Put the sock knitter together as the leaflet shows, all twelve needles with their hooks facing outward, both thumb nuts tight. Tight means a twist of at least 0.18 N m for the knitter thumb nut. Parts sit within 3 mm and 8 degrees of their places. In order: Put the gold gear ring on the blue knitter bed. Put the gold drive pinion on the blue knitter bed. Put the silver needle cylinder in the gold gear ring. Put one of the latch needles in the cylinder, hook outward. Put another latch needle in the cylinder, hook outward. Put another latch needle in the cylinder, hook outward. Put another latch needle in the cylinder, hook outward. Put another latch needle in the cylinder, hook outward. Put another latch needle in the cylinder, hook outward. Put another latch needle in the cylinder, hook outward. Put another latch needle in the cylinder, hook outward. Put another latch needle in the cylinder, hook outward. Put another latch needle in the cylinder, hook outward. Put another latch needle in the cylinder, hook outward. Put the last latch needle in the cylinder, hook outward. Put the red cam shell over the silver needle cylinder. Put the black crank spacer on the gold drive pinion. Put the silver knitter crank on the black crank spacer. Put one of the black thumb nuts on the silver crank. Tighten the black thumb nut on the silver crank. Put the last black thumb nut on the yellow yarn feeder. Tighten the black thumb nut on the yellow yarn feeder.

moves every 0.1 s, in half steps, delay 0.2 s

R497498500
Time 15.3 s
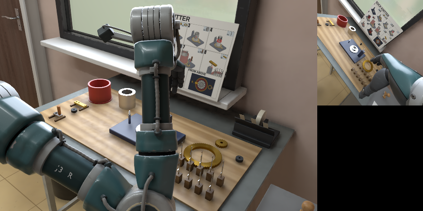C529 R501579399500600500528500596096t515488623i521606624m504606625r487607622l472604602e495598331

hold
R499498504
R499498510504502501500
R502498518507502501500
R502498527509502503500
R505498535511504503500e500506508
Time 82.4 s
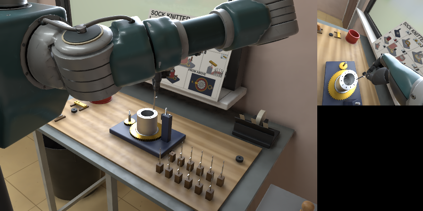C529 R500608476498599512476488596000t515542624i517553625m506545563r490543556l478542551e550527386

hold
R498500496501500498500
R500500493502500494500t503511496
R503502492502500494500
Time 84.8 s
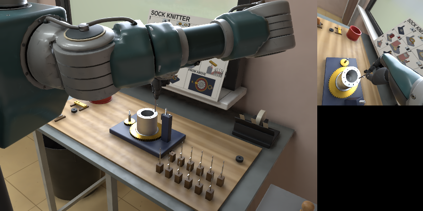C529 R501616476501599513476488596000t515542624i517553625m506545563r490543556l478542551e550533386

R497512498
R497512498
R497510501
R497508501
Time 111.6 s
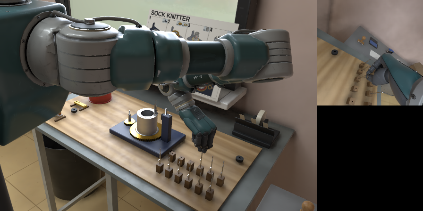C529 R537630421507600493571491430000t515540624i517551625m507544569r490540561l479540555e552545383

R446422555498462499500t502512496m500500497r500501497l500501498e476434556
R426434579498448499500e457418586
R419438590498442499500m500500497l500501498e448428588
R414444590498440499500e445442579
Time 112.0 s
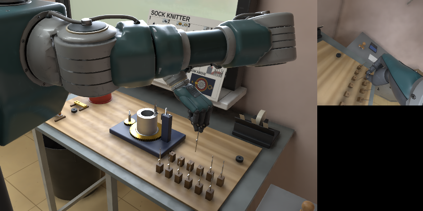C529 R531614427508600494580490441000t515540624i517551625m507544566r490540559l479540553e550535387

R415444588500440500500m500501498r500501499e439436570
R416444586501440498500e438440560
R416444586501440498500e447452547
R422454581500444500500r499501499e455470537
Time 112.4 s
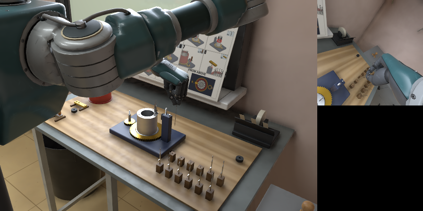C529 R515602446511599497597489479000t515540624i517551625m507544563r490541557l478541551e539521404

R436468571500454500500e462480530
R458500544500470500500
R477526521503484499500
R492540505
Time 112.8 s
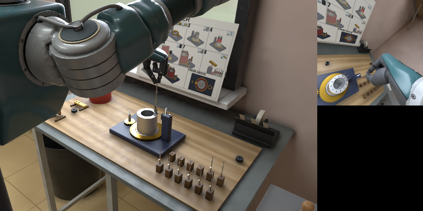C529 R499593463512599501598488517000t515540624i517551625m507545563r490542556l478542551e528513413

R496538500
R497536498
R497536498
R497536498
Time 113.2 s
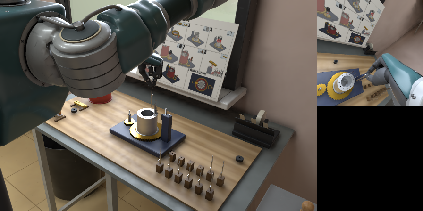C529 R497599466512599502596488524000t515540624i517551625m507545563r490542556l478542551e526516417

R498534499
R498522499
R497508501500500500500
hold
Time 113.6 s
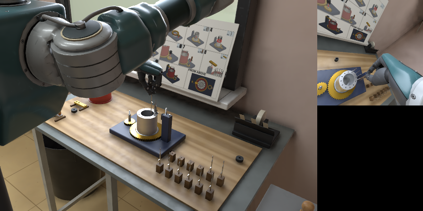C529 R497607465512599502596488524000t515540624i517551625m507545563r490542556l478542551e526521419

hold
R495498497t503513496r500501500
R493500496501500498500
R492502495502500497500
R493504496
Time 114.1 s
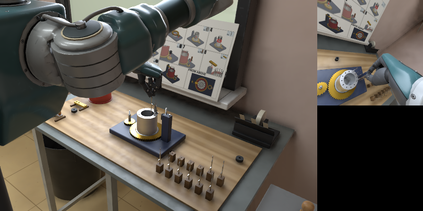C529 R497608465512599502596488524000t515540624i517551625m507545563r490542556l478542551e526522419

R495504497
R497504498
R498504499
R498504499
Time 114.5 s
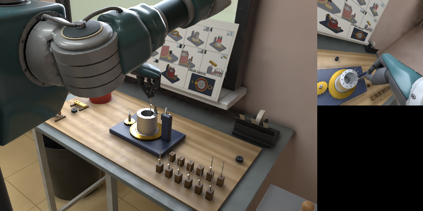C529 R496609465513599503596486524000t515540624i517552626m507545563r490543556l478542551e525522420

R498504499
hold
R496502500
R496504500
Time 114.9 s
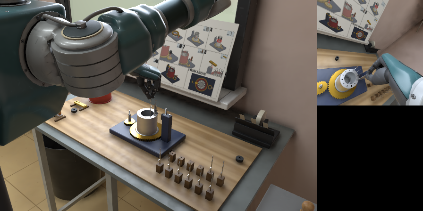C529 R496610465513599503596487524000t515540624i517552626m507545563r490543556l478542551e525523420

R498506499
R498508499
R498510499
R496512500
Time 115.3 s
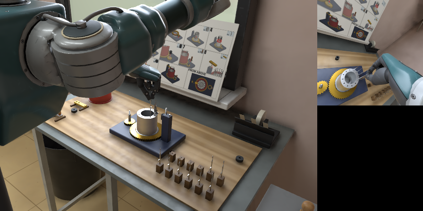C529 R496611465513599503596486524000t515540624i517552626m507545563r490543556l478542551e525524420

R496512500
R496510500
R498510499
R498510499
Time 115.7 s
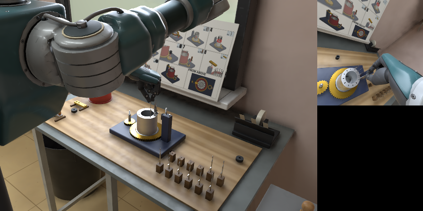C529 R496613465513599503596486524000t515540624i517552626m507545563r490543556l478542551e524525421

R497512498
R496512500
R496510500
R498506499
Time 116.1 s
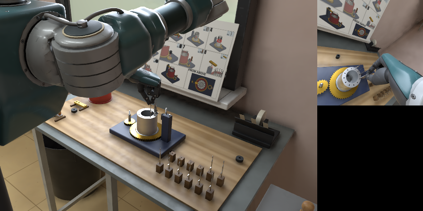C529 R496616465513599503596486524000t515540624i517552626m507545563r490543556l478542551e524527421

hold
hold
hold
Rt502510497i501491497
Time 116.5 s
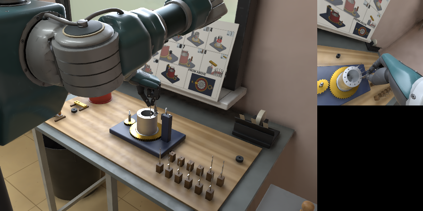C529 R496617465513599503596486524000t515540624i517552626m507545563r490543556l478542551e524528422

R496496500t501503499i501497499
R496494500t500499500i500501500
R498494499t500498500
R498494499t500498500i500502500
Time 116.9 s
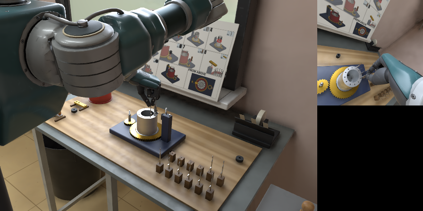C529 R496617465513599503596486524000t515540624i516552626m507545563r490543556l478542551e524528422

R498494499t500498500
Rt500495500i499507500m500500502r500499501l500499501
Rt500495500r500500503l500499504
R497498498m500499507r500499504l500499503
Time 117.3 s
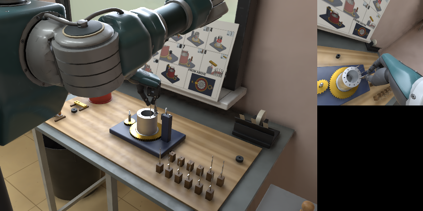C529 R496616465513599503596486524000t515538624i517554626m507545563r490543556l478542551e524527422

Rm500497506r500499503l501499506
R498494499i499502500m500499507r500497504l501499504
R500476496500502500500i500501500m500500505r500498504l501499504
R508460488500506500500
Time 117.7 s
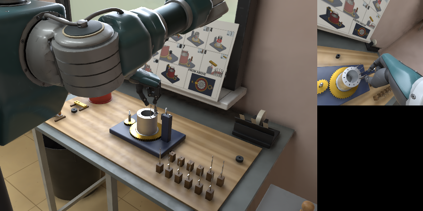C529 R496616465513599503596486524004t515533624i516560626m507544569r490542560l478540555e524527421

R531468463500522500500r500500502
R560492436500538500500r500500502l500500501
R579516418499548502500
R584530414499552502500m500500501
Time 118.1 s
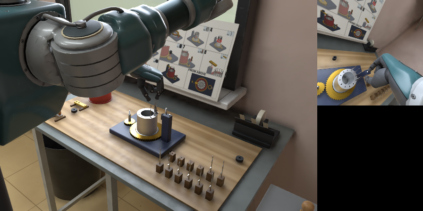C529 R498610463513599503597487521005t515533624i516561626m507544573r490540564l479539559e527523418

R585534412499554502500
R583534411499556502500e557520430
R584534409502556501500e554520423
R585534407500554500500e551518416
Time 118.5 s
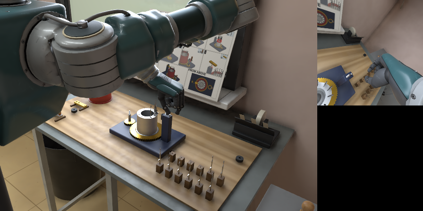C529 R516615444512599498598488482005t515533624i516561626m507544574r490540565l478539560e539528406

R584534409500552500500
R578534415502550501500
R559544433500540500500
R539550458500526500500e514538464
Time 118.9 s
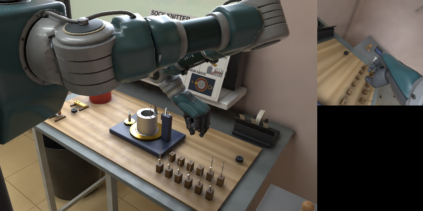C529 R534622426509599495584490446005t515533624i516561626m507544574r490540565l478539560e549531389

R515548484e508544484
R503540495500504500500
R498522499
R496508500
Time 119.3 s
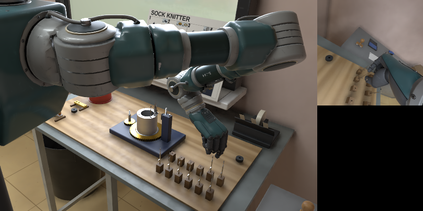C529 R543632416507600493571490430005t515533624i516561626m507544574r490540565l478539560e553539380

hold
hold
R498498499t500503500i500496500
R500496500t500505500i500494500
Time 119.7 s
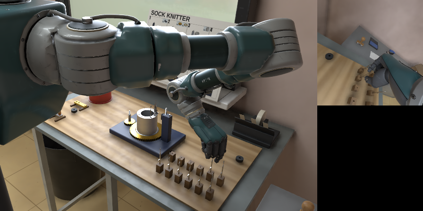C529 R543635416507600493571490430005t515533624i516561626m507544574r490540565l478539560e553541381

Rt500505500i500493500
Rt500505500i501493500
R498500499t500505500i501494499
Rt500505500
